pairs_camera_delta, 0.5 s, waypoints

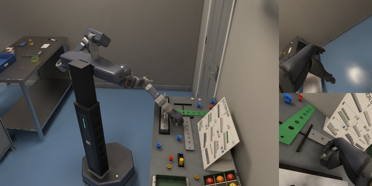R 283 227 1701, 9 83 55, 96 8 -27, 28, tips 15 25 124, 24 68 125, 7 68 126, -10 40 66, -22 39 59. L -452 -353 2225, 2 83 56, 0 56 -83, 96, tips 15 12 123, 21 -106 124, 4 -106 125, -13 -107 122, -28 -104 102. Base. Camera 2023, -2 -83 -56

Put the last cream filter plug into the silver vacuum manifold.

R: position x=+0 y=+0 z=+0 grip=-12 thumb thumb_x=+0 thumb_y=+5 thumb_z=+0 index index_x=+0 index_y=-8 index_z=+0 middle middle_x=+0 middle_y=-8 middle_z=+0 ring ring_x=+0 ring_y=+0 ring_z=+0 little little_x=+0 little_y=+0 little_z=-1 | L: position x=+0 y=+0 z=+0 | base forward=+0 left=+0 turn_left=+0.0
